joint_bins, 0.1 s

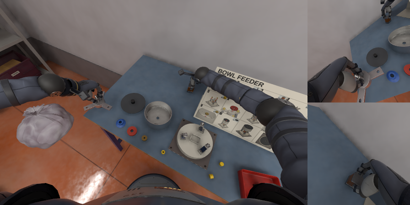R joints 59 30 -76 63 34 -54 62, 693 -247 52, 0 0 -100, 96 -27 0, 26, tips 15 26 124, 24 67 125, 6 67 125, -10 40 61, -21 40 55. L joints 93 70 -114 118 57 -39 40, 496 270 177, 0 0 -100, -92 39 0, 6, tips 15 -34 124, 23 -55 125, 7 -56 125, -10 -43 56, -22 -42 51. Torso joints 799. Base. Head 0 55. Camera 123 0 680, 57 0 -82, 0 -100 0

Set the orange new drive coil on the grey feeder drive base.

128 128 128 128 128 128 128 30 128 128 128 128 128 128 128 128 128 128 128 128 128 128 127 128 128 128 128 128 128 128 0 128 128 128 128 128 128 128 128 128 128 128 128 128 128 128 128 128 128 128 128 128
